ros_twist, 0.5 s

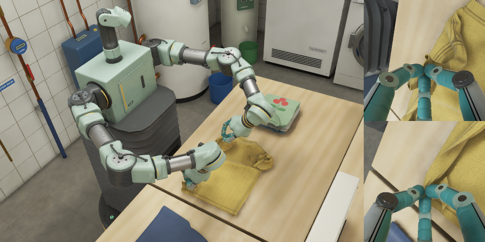R 455 -160 849, -49 7 -87, 87 1 -49, 3, tips 0 -8 148, 9 5 147, -8 6 147. L 479 83 882, -62 1 -79, 54 73 -42, 3, tips 0 9 147, 7 -5 148, -9 -5 147. Base. Camera 1004 -841 1900, -47 59 -65, 82 56 -9

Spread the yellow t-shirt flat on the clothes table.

right_twist: {linear: {x: 0.026, y: 0.001, z: -0.022}, angular: {x: 0.00, y: -0.05, z: 0.00}}
right_gripper: {position: 0.000}
right_thumb: {thumb_x: 0.000, thumb_y: 0.000, thumb_z: 0.000}
right_index: {index_x: 0.000, index_y: 0.000, index_z: 0.000}
right_middle: {middle_x: 0.000, middle_y: 0.000, middle_z: 0.000}
left_twist: {linear: {x: 0.050, y: -0.001, z: -0.049}, angular: {x: -0.04, y: -0.02, z: -0.05}}
left_gripper: {position: 0.000}
left_thumb: {thumb_x: 0.000, thumb_y: 0.000, thumb_z: 0.000}
left_index: {index_x: 0.000, index_y: 0.000, index_z: 0.000}
left_middle: {middle_x: 0.000, middle_y: 0.000, middle_z: 0.000}
cmd_vel: {linear: {x: 0.000, y: 0.000}, angular: {z: 0.000}}
